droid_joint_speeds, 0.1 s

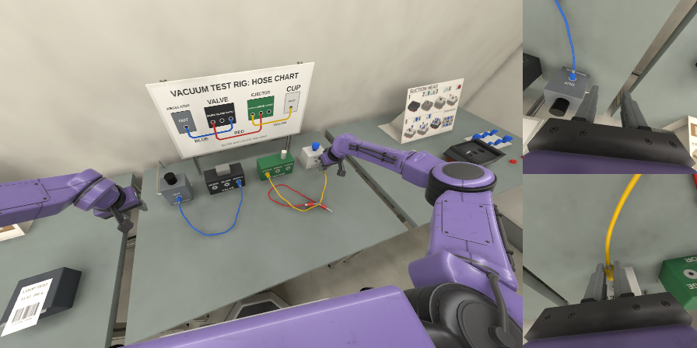R joints 90 53 64 69 -67 -57 22, 632 -406 60, 30 5 -95, -14 99 1, 17. L joints 158 45 4 124 82 49 -123, 470 343 179, 29 11 -95, -34 94 0, 40. Torso joints 806. Base. Head -10 50. Camera 126 -14 698, 63 -11 -77, -18 -98 0

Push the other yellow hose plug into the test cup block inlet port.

[-0.07, -0.20, 0.05, -0.32, 0.16, -0.04, -0.15, 1.00, 0.00, 0.00, 0.00, 0.00, 0.00, 0.00, 0.00, 0.57, 0.000, 0.000, 0.000, 0.00, 0.00, 0.00]
